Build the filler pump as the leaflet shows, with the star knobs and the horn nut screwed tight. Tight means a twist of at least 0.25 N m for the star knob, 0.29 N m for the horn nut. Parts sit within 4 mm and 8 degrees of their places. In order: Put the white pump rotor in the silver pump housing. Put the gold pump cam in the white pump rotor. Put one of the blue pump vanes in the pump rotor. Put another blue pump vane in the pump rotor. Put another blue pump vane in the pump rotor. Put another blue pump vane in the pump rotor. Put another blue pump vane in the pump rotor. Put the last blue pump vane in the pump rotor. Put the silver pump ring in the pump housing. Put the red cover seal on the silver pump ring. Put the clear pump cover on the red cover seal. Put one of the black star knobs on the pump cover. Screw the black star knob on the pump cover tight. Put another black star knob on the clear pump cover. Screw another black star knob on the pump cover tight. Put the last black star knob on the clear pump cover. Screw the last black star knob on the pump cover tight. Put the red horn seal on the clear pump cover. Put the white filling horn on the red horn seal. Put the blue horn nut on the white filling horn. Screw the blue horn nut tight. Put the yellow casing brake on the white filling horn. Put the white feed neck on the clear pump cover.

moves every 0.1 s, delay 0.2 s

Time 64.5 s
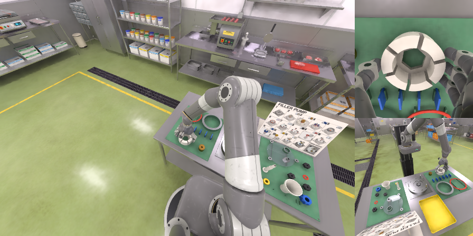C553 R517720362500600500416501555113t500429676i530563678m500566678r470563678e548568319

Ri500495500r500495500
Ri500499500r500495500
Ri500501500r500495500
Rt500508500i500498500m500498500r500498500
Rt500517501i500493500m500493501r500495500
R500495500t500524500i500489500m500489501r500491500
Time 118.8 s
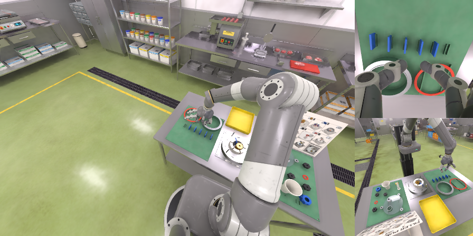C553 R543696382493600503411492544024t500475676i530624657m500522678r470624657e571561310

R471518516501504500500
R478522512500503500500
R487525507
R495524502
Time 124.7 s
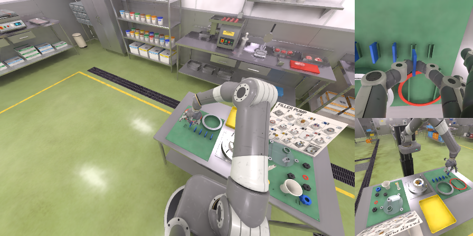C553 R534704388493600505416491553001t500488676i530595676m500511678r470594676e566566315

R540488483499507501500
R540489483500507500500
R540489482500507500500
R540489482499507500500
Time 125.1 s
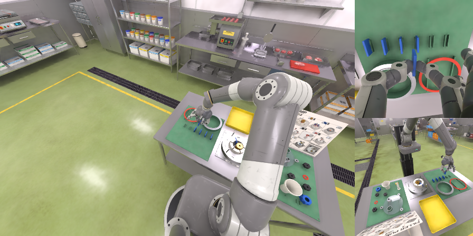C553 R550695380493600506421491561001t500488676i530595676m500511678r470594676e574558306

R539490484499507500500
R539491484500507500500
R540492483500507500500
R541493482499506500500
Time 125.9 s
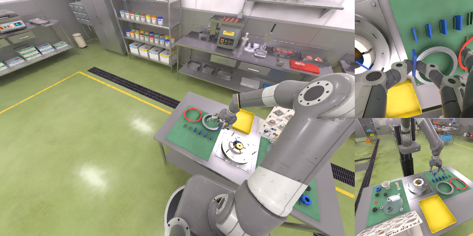C553 R585688364493600507435490576001t500488676i530595676m500512678r470594676e587550289

R541502481500506500500
R540503482500506500500
R540503482499506500500
R541503483499506500500
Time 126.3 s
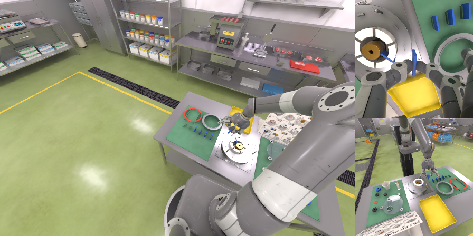C553 R604689356494599508443490581001t500488676i530595676m500512678r470594676e594550282

R539504484500505499500
R534508485500505499500
R523519489
R512528494500502500500
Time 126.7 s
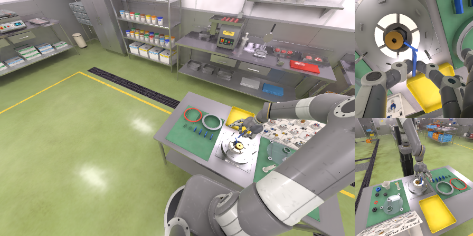C553 R621691349495600508449490586001t500488676i530595676m500511678r470594676e600552278

R505523498
R502512499
R500505499
R500503499
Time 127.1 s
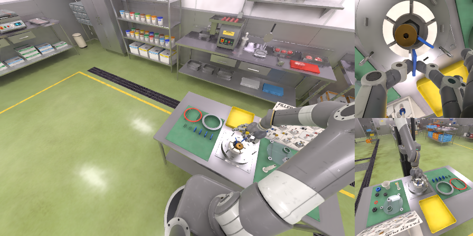C553 R626700346495600508452490587001t500488676i530595676m500511678r470594676e604557281

hold
hold
hold
R500500500
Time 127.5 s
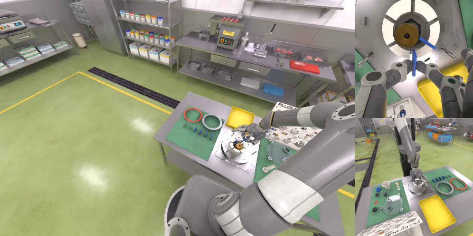C553 R626702346495600508452490587001t500488676i530595676m500511678r470594676e605557281

R500501500
R500501499
R500501498
hold
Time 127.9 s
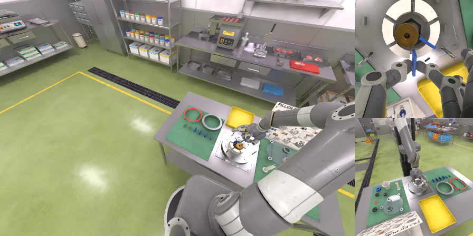C553 R626702346495600508452490587001t500488676i530595676m500511678r470594676e605557281

R500501499
R500501498
hold
hold
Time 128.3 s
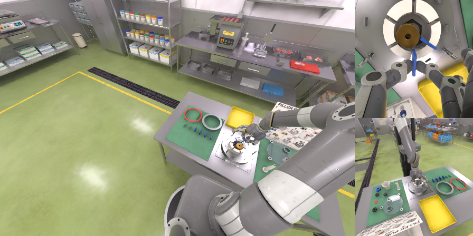C553 R626702345495600508452490587001t500488676i530595676m500511678r470594676e605557281

R500500500
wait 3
R501501500
hold
R500501500
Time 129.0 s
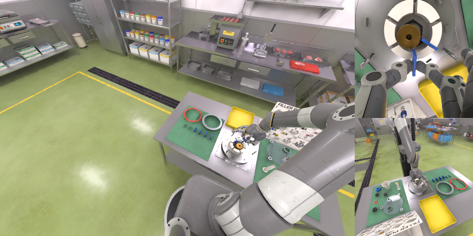C553 R627702345495600508452490587001t500488676i530595676m500511678r470594676e605558281

R500502500
R500502499
R500502499
hold
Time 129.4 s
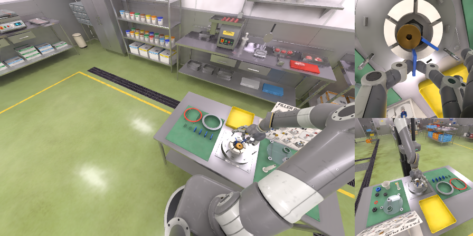C553 R627703345495600508452490587001t500488676i530595676m500512678r470594676e606558281

hold
hold
R500501500
R501503500
R501504500
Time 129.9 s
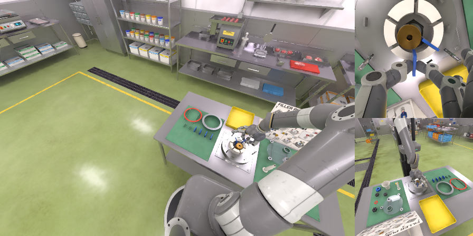C553 R627704345495600508452490587001t500488676i530595676m500512678r470594676e606558281

R500505499
R499505499
R499504499
R499503499
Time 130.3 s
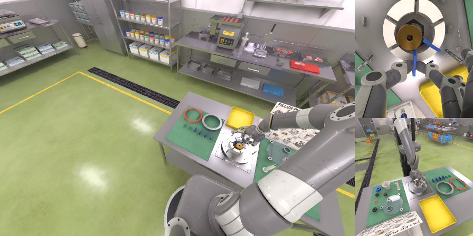C553 R626706344495600508452490587001t500488676i530595676m500512678r470594676e607559282

hold
hold
R499501499
hold
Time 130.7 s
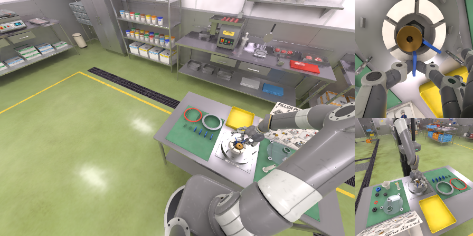C553 R626706344495600508452490587000t500488676i530595676m500512678r470594676e607560282

hold
R499500499
R499499499
hold
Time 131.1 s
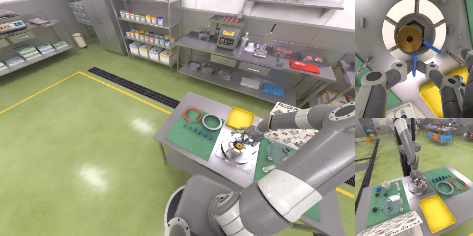C553 R626706344495600508452490587000t500488676i530595676m500512678r470594676e606560282

R499499499
hold
hold
Rt500506497m500488495
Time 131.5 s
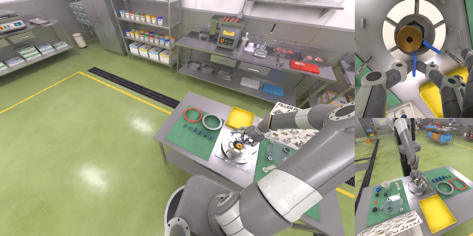C553 R626706344495600508452490587001t500488676i530595676m500512678r470594676e606559282

Rt500502499m500496498
Rt500499500m500501500
Rt500498500m500502500
Rt500497500m500503500
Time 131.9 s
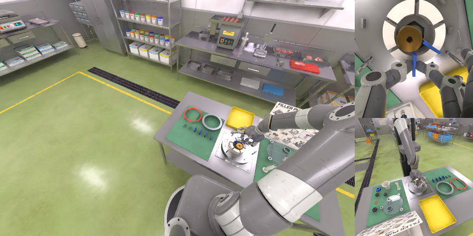C553 R626706344495600508452490587002t500487676i530595676m500513678r470594676e606559282

Rt500496500m500504500
Rt500490500i500515492m500509500r500514493
Ri500517491m500507500r500520489
Ri500517490r500522486
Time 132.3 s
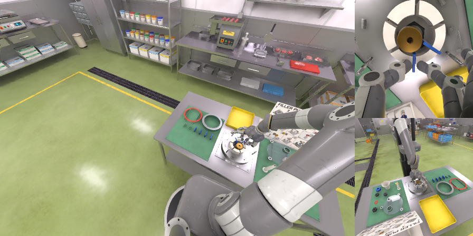C553 R626706344495600508452490587012t500482676i530598675m500518678r470597675e606559282

Ri500516489r500516489
Rt500498500i500513490r500511492
Rr500506495
Ri500503497
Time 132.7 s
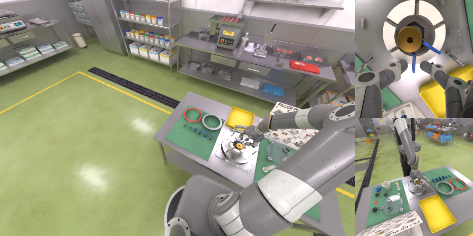C553 R626706344495600508452490587023t500476676i530621660m500522678r470622660e606559282

Ri500504496r500502498
Rr500504497
hold
Rr500502498
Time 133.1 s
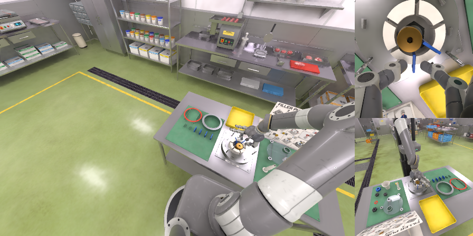C553 R626706344495600508452490587023t500475676i530621660m500522678r470623659e606559282

R501500501
R504500506
R507500512
R508499516
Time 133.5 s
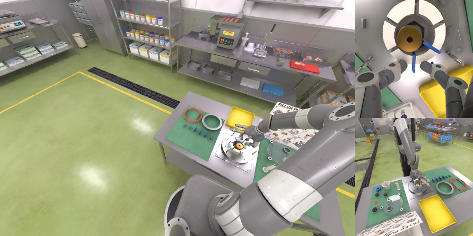C553 R627706345495600508452490587023t500475676i530621660m500522678r470625657e607560283

R509499516
R509499515
R508500514
R507503512
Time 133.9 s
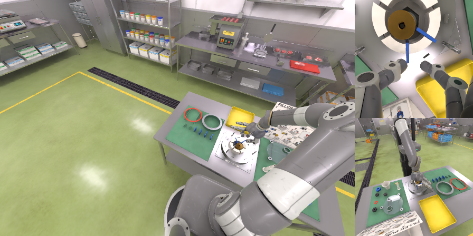C553 R631706352495600508452491587024t500475676i530621660m500522678r470625657e608564286

R505507508
R503512504501500500500
R501515501
R499510500
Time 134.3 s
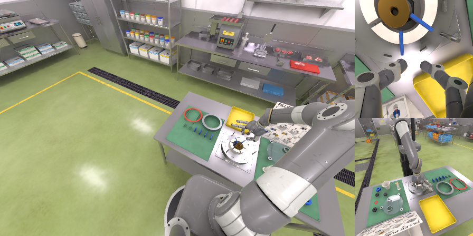C553 R633709356495600508452490587024t500475676i530621660m500522678r470625657e610568288

R497503499
R496499498
R497499498
R497500499
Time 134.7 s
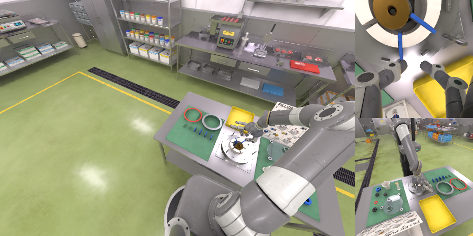C553 R632711355495599509452490587024t500475676i530621660m500522678r470625657e610569289

R497500499
R496500498
R497500497
hold
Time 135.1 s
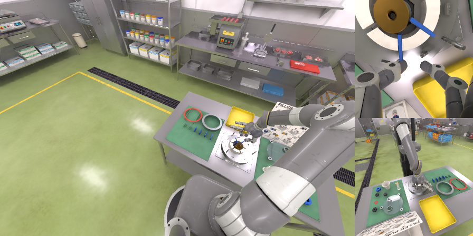C553 R631712354495599509452490587024t500475676i530621660m500522678r470625657e610568289

hold
R499500500
hold
R500499500
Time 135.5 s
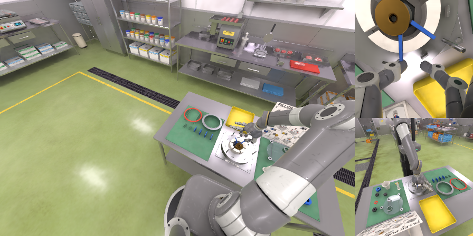C553 R630712354495599509452490587024t500475676i530621660m500522678r470625657e609568289

R502492501
R503484501
R502475502
R500470502
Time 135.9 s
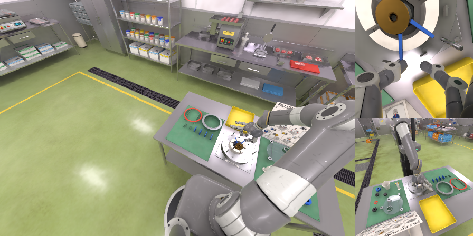C553 R631708354495599509452490587024t500475676i530621660m500522678r470625657e609566287

R492471503500499500500
R482476503499497500500
R471484506499494500500
R463492508500492500500
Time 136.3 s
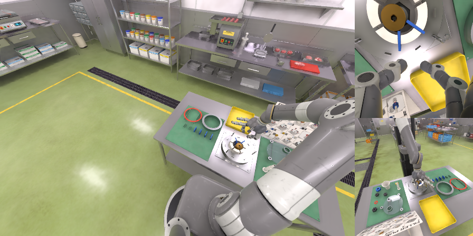C553 R627696356495599509450490586024t500475676i530621660m500522678r470625657e604558284

R460496508500492500500
R459496508499493500500
R459495509499492500500
R459496509500492500500
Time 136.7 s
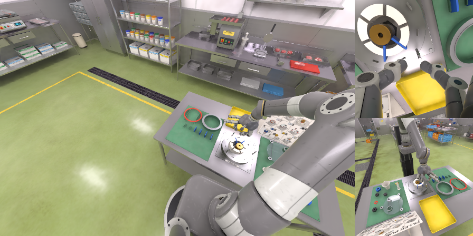C553 R610693359494600508440490580024t500475676i530621660m500522678r470625657e597554287

R460495509500492500500
R459494508500492500500
R459494509500492500500
R460496509500492500500
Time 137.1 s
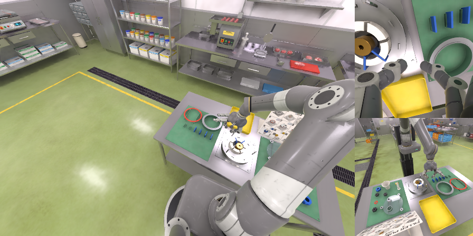C553 R592691363494600507431491572024t500475676i530621660m500522678r470625657e589552290

R461499509500493500500
R461502511500494500500
R463507516500494500500e492509517
R464511520500494501500
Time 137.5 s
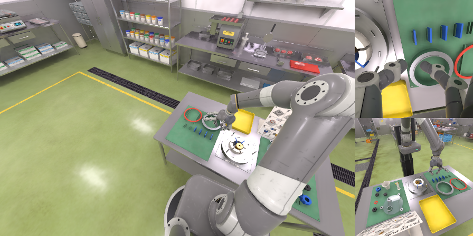C553 R575690368494600506423491564024t500475676i530621660m500522678r470625657e582551294

R465513520500495501500
R465513520500496500500
R464513520500496500500
R464513519500495500500
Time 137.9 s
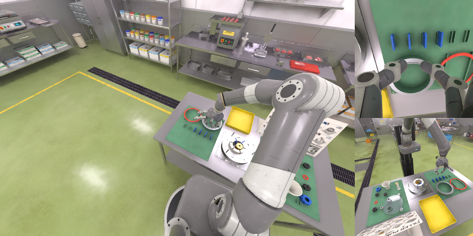C553 R559696377493600505419491558024t500475676i530621660m500522678r470625657e578558304

R466514518501495500500
R470516516501496500500
R480521512
R490525507500499500500
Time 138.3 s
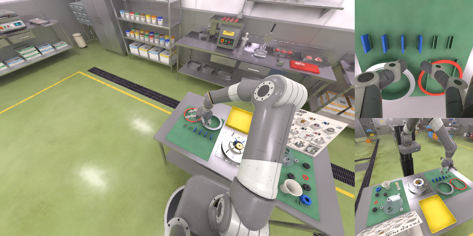C553 R545702385493600504415492552024t500475676i530621660m500522678r470625657e571566314

R497523502
R500518500
R501509499
R500502500
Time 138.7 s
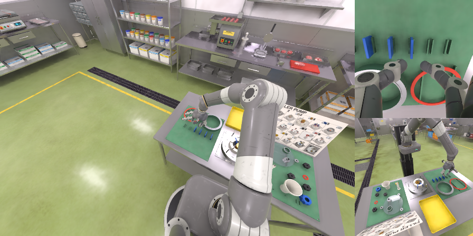C553 R542712387493600503414492551024t500475676i530621660m500522678r470625657e569573319

R500500500
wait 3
R501499500
hold
hold
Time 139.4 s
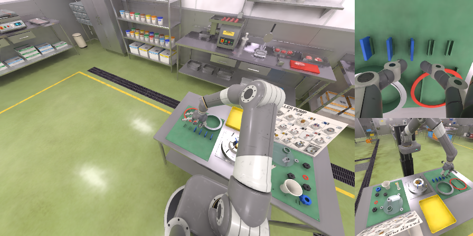C553 R542713387493600504414492551024t500475676i530621660m500522678r470625657e569573319

hold
R500501499
R500503499
R501506500
R501509500
R501511500
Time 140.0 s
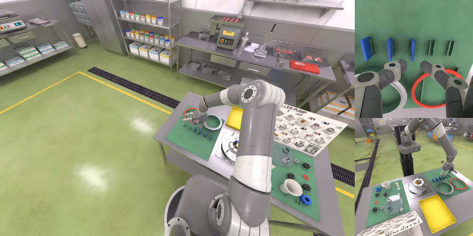C553 R542714387493600504414492551024t500475676i530621660m500522678r470625657e569574320

R501512500
R501511499
R500509499
R499507499
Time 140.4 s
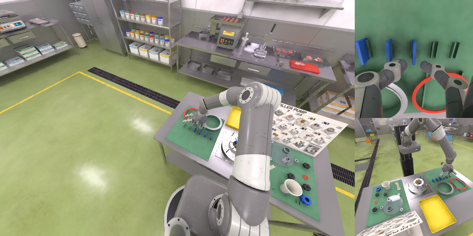C553 R543719387493600504414492551024t500475676i530621660m500522678r470625657e569577321

R499504500
hold
hold
hold
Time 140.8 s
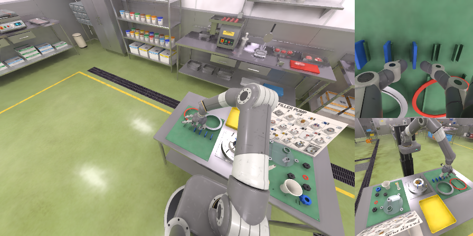C553 R542721387493600504414492551024t500475676i530621660m500522678r470625657e569578322

R500500500t500505500i500503497m500495500
hold
Rt500505500m500495500
Rt500505500m500494500
Rt500505500m500495500
Rt500505500m500494500
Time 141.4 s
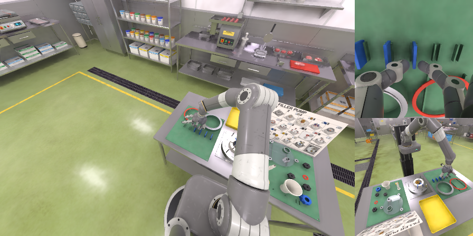C553 R542721387493600504414492551012t500481676i530620661m500516678r470625657e569578322

Rt500505500m500494500
Rt500505500m500494500
Rt500502499m500497498
Rt500504498i500502498m500492496r500497503
